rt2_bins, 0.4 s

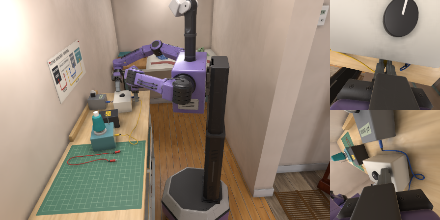R 598 -217 102, -14 70 -70, 15 -69 -71, 0. L 450 -180 46, 0 0 -100, 31 -95 0, 10. Base. Camera -46 1185 770, 18 -85 -50, -98 -18 -5

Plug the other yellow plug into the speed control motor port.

0 128 128 128 128 128 128 254 130 129 129 128 128 128 254 128 128 128
